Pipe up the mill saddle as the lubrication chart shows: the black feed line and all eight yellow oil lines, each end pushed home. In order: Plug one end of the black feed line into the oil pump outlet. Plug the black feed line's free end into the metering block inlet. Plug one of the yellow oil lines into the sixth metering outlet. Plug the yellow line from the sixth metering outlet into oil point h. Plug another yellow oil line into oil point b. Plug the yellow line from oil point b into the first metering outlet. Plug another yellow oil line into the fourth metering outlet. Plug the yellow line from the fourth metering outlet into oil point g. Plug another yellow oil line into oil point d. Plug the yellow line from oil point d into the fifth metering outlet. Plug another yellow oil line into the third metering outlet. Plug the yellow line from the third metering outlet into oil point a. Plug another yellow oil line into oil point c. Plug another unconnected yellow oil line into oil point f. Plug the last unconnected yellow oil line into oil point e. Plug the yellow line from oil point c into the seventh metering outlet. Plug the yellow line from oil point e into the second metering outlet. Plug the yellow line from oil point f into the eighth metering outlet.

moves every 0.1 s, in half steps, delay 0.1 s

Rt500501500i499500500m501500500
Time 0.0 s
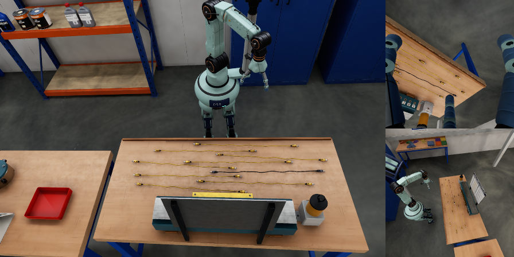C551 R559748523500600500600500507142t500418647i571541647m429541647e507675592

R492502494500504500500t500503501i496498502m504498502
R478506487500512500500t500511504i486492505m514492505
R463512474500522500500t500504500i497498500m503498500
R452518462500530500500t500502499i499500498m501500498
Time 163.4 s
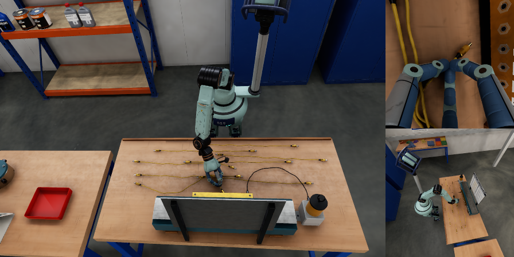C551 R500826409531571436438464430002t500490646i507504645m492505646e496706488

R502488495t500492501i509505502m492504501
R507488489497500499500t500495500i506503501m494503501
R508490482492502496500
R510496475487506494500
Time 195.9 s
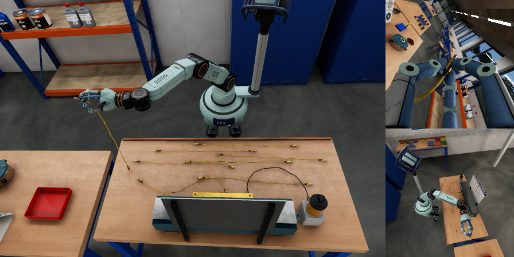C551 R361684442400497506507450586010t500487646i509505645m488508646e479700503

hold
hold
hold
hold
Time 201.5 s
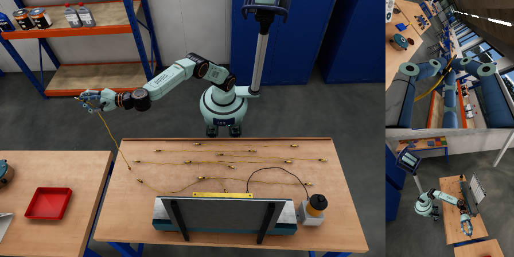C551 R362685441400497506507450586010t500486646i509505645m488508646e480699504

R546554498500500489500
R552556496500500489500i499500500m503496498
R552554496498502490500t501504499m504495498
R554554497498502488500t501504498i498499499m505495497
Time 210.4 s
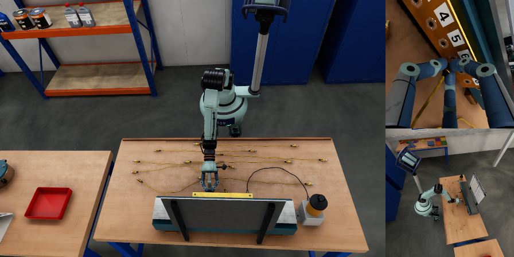C551 R487815395495543410413455483007t500487646i508504644m489507646e500708485

Rt500517491i484492490m521487486
Rt500525483i474486479m531481474
R499502492t500527482i473485477m532480472
R500502489m532480472
R500502487
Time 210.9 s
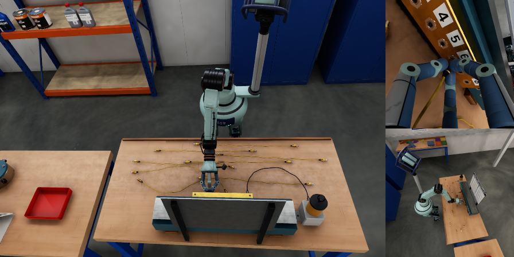C551 R487814395495543410413455483005t500489645i507504644m489507645e500708485

R498502484
R499502481
R498506482i480488483m528478473
R497508491t500518488i482491485m519483482
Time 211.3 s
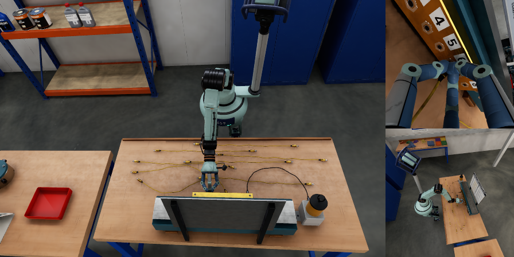C551 R487813393496542410413454483000t500492643i502500640m498508642e501708485

R496508495t500515491i486493489m514485486
Rt500497502i504504504m496496502
Rt500499501i502503503m497495501
hold
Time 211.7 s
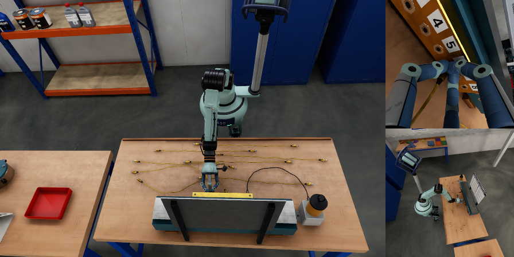C551 R487813392496543410413455483000t500491644i502500641m498508643e501708485

Rt500504498i499501501m501493498
R497504499t500505498i498501500m502492498
R497498499t500506497i497500499m503492497
R499494503t500503499i499500500m502496499
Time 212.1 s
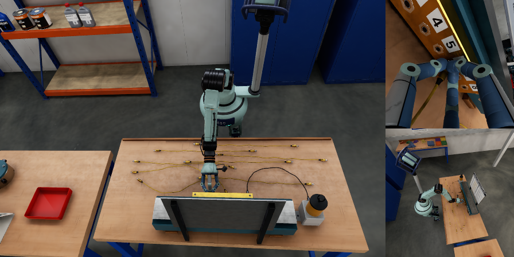C551 R487814392496543410413455483000t500488646i503500642m497508644e501709485

R500494506t500500499i500501500m500501500
R502496512t500498500i502502501m499502500
R501500515t500495501i509507503m492502501
R499504515502500499500t500495501i510508504m491501501
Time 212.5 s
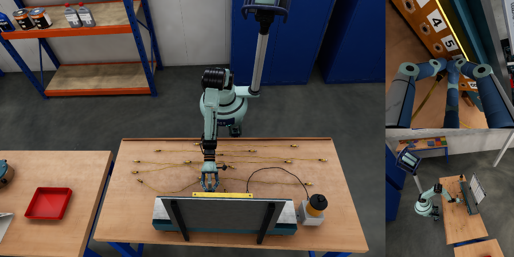C551 R487813394495543410413455483003t500486646i504500642m495510645e501707486

R499508520508502499500i509507503m491500501
R501512519508502499500i506504502m494500501
R500512513
R499508504
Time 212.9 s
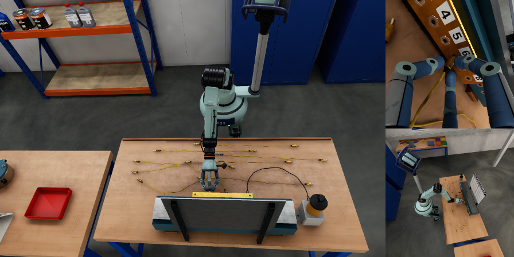C551 R487815398495547412412456482019t500482646i515508646m485510646e501706487

Ri501501500
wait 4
R501502502
hold
hold
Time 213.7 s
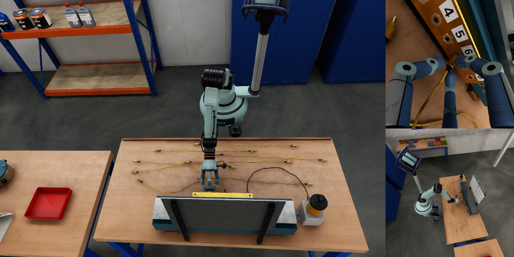C551 R487815398495547412412456482020t500482646i516509646m485510646e501706487

hold
R500496500
R501492502t500505500i497498500m503497500
hold
Rt500505500i496498500m503498500
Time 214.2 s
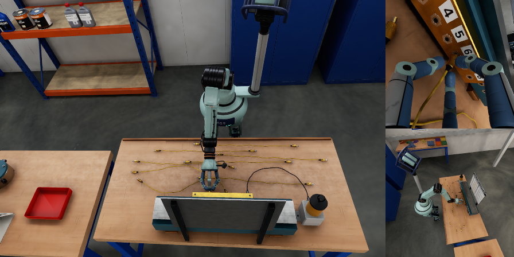C551 R487815398495547412412456482019t500483647i515509646m485509646e501706487

Rt500504500i496498500m504498500
Ri496498500
Rt500502499i498499499m502499499
Rt500505498i494497497m506497497
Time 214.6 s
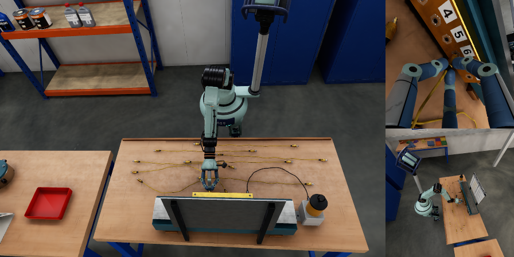C551 R487814398495547412412456482008t500489647i511506646m489506646e501706487

hold
Rt500503499i498499499m503498499
hold
Ri499499500m503498499
Rt500503499i498499499m504497498
Ri497498499
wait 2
R499500496
R498500494
R499500492
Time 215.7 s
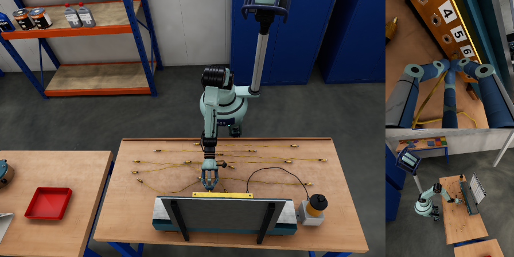C551 R487814398495547412412456482002t500491646i507504645m491505646e501705487

R500500489t500504499m505498498
R499500485
R498500484
R498500484m504498498
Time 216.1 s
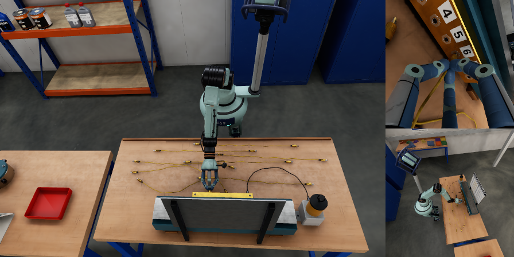C551 R487814398495547412412456482002t500492646i507504645m491505646e501706487

R499500481t500502499i499500500m503499499
Ri500500501m502500499
Rt500501500i501500501m502500500
Ri501500500
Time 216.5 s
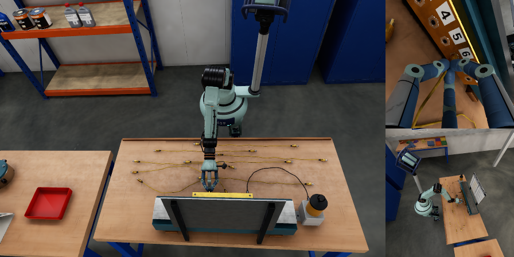C551 R487814397495547412412456482002t500491646i507504645m490505645e501706487

Rm502500500
Rm501500500
R500502494
R501500497i501501500
R500500500
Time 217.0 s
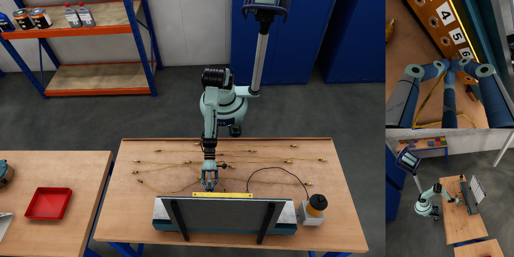C551 R487814397495547412412456482003t500491647i508505645m490505646e501706487

R499500504i501500501m501500500
R500500506i500500501
hold
R499500504
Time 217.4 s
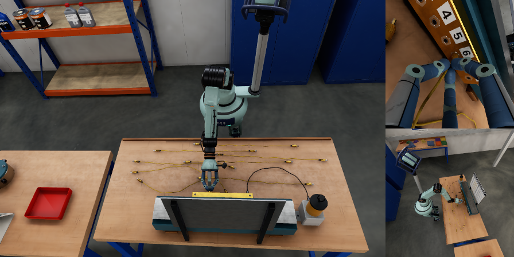C551 R487814398495547412412456482004t500491647i509505646m490506647e501706487

hold
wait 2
Rt500500499m500499500
Rt500496500i503502500m498501500
Rt500492500i506504500m495503500
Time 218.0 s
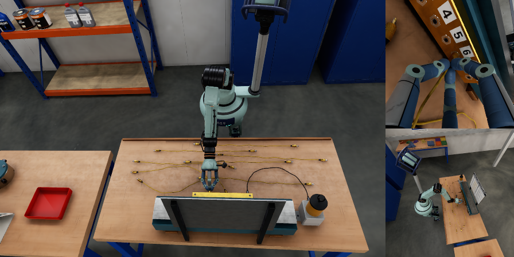C551 R487814398495547412412456482004t500491647i509505646m490506647e501705487

Rt500491500i507504500m494503500
Rt500494500
hold
hold
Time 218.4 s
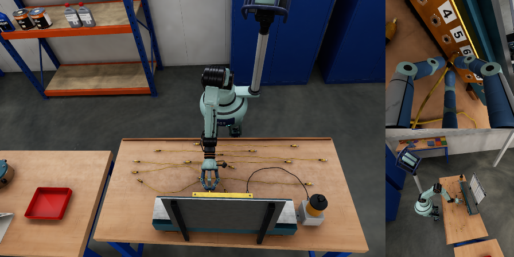C551 R487814398495547412412456482019t500482647i515509646m485509647e501705487

hold
R501496502
R500488506
R500476513
R501466519
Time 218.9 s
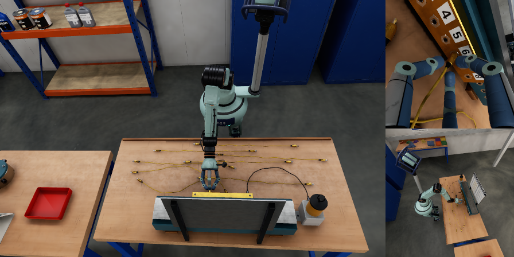C551 R487813399495547412412456482021t500482647i516509646m484509647e501704488

R493466522500502500500
R482474521502508499500
R466474523502514499500
R449470529502522499500
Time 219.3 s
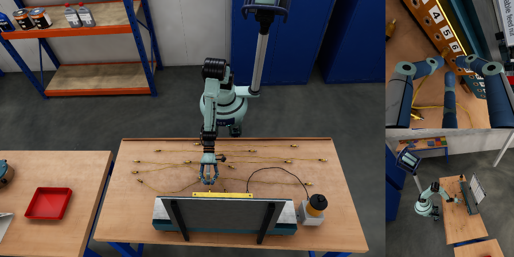C551 R486806403493547412412456484021t500482647i516509646m484509647e502698494

R440466535504526501500
R439466537504526501500
R437470538502528499500
R438480535502530499500
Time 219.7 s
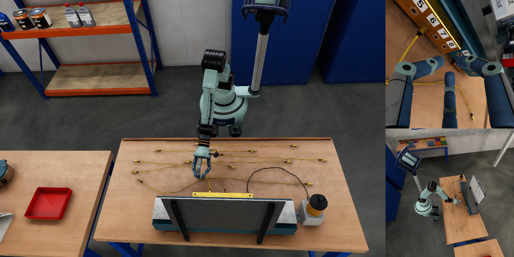C551 R473799411478549416410457499021t500481647i516509646m484509647e502692503

R436488530502532499500
R438494527501534502500
R439496526501536502500
R434494530500536500500
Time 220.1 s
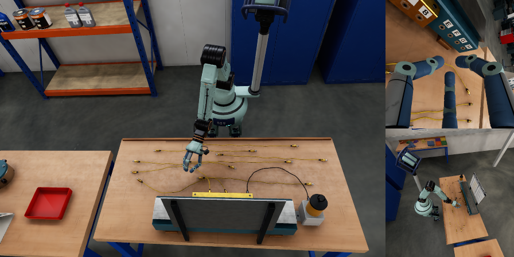C551 R459796418460550423412457519021t500481647i516509646m484509647e502690506

R434492530500536500500
R434494529500536500500
R438496527501536502500
R435494526501536502500
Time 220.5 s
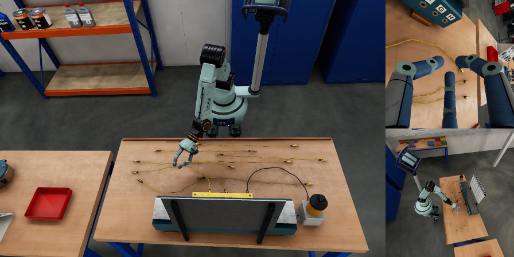C551 R444795425441550437419457541021t500481647i516509646m484509647e501690507

R433494527500536500500
R434494529500534500500
R434500529503534501500
R432508525501536502500
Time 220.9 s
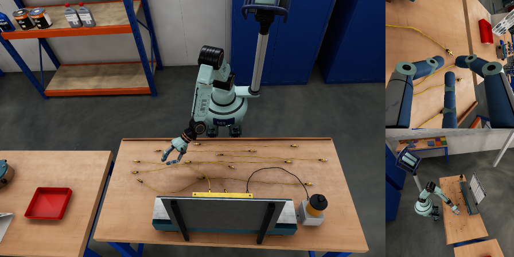C551 R429793432427550454433457561021t500481647i516509646m484509647e498691505

R428516520500536500500
R430524517500534500500
R425526517501536502500
R426524514501536502500
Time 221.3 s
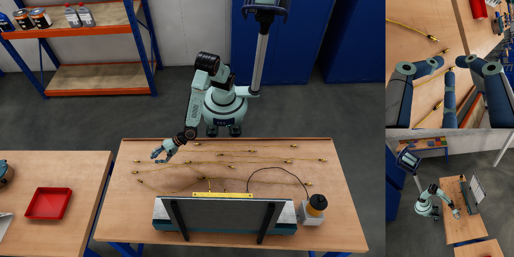C551 R414797437417550475451457576021t500481647i516509646m484509647e493697499

R428524513500532500500
R436520511500528500500
R450516510501522502500
R466512506501514502500
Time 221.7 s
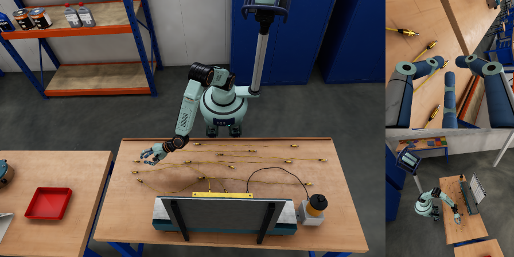C551 R398802441414550496471457585021t500481647i516509646m484509647e485706492

R480508503500508500500
R492502503
hold
hold
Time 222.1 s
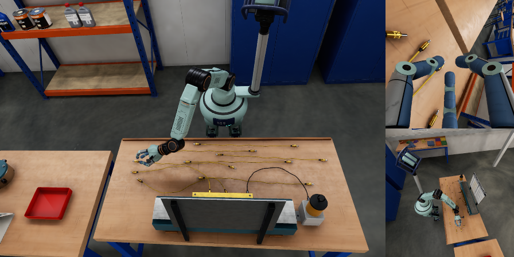C551 R393804442414550502477457587021t500481647i516509646m484509647e482710490

hold
R490512495
R477522489499498498500
R463532481501498496500
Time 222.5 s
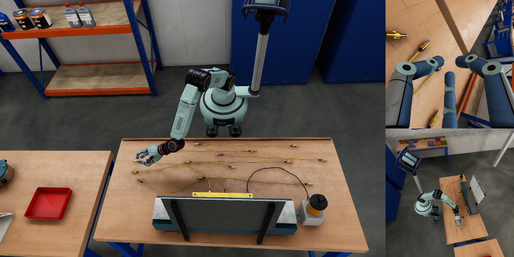C551 R392804442414550502477457587021t500481647i516509646m484509647e481711490

R459538475500496494500
R459544475
R463546480499496496500
R474546488
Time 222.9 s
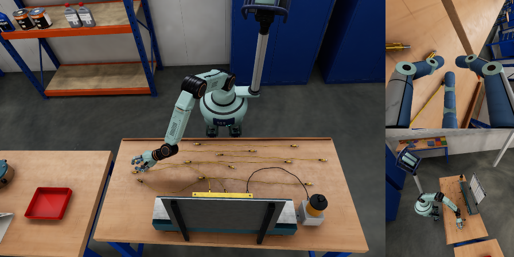C551 R384813437415553501474457587021t500481647i516509646m484509647e475720486

R485542495
R491532499
R492522501
R496512501
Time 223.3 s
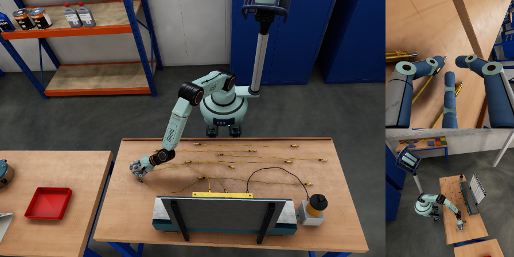C551 R379822435416554500473458587021t500481647i516509646m484509647e471727484

hold
hold
R501508497500502500500
R503516497
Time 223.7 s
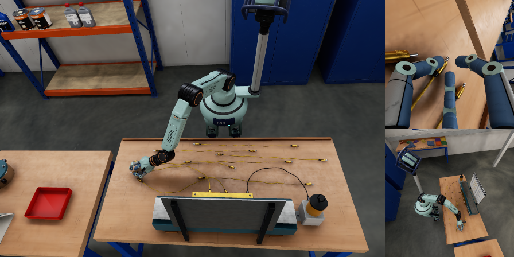C551 R379823435416554499472458587021t500481647i516509646m484509647e470728484

R503514497500502500500
R501510497
hold
hold
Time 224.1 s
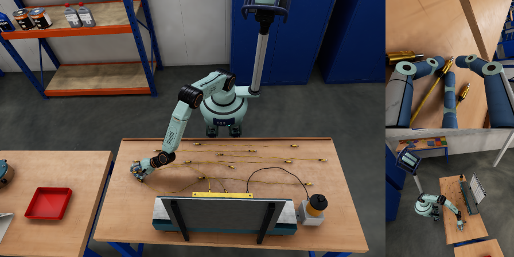C551 R379826434416554501474458587020t500482646i516509646m484510647e470731482

Rt500504500i496498500m504497500
hold
Ri496498500
Ri498499498m502497498
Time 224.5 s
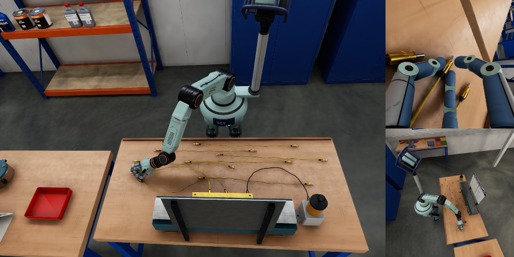C551 R379826434416554501474458587014t500486646i514508646m487509647e470731482

Rt500502499i496498498m504496497
Ri497498498
Rt500504499i497498499m505496498
Rt500503499m504496499
